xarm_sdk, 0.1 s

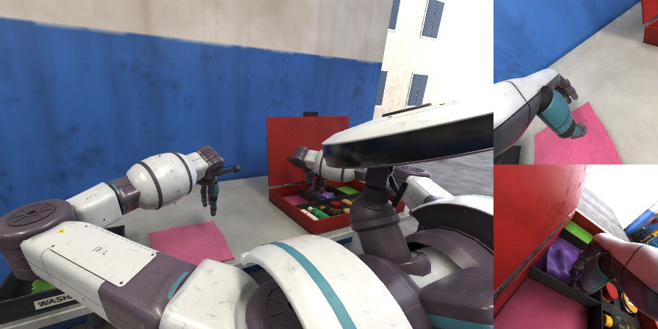R 858 -485 876, 0 -9 -100, 0 -100 9, 3, tips 17 41 153, 30 62 154, 6 66 155. L 785 115 932, 0 -4 -100, -100 6 0, 65, tips 21 -15 154, 30 -101 155, 6 -100 155. Base. Camera -59 343 1361, 87 -40 -28, -41 -91 2
right.set_servo_cartesian([858.2, -484.9, 875.9, 175.0, 0.1, 0.2])
right.set_gripper_position(20)
right.move_thumb(17.0, 40.8, 153.2)
right.move_index(29.8, 62.3, 153.7)
right.move_middle(6.3, 65.5, 154.8)
left.set_servo_cartesian([785.3, 114.6, 932.1, -179.9, -2.0, -93.4])
left.set_gripper_position(467)
left.move_thumb(21.1, -14.8, 153.5)
left.move_index(29.9, -100.6, 154.8)
left.move_middle(5.8, -100.5, 154.7)
base.move(0.0, 0.0, 0.0)

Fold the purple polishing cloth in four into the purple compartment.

right.set_servo_cartesian([856.9, -485.0, 876.9, 175.4, -0.9, -3.0])
right.set_gripper_position(0)
right.move_thumb(23.1, 57.4, 148.6)
right.move_index(29.4, 55.5, 150.9)
right.move_middle(6.4, 59.7, 152.1)
left.set_servo_cartesian([785.1, 114.6, 932.2, -180.1, -2.0, -93.4])
left.set_gripper_position(466)
left.move_thumb(21.2, -14.2, 153.4)
left.move_index(30.0, -101.1, 154.9)
left.move_middle(5.8, -100.6, 154.7)
base.move(-0.1, 0.1, 0.0)
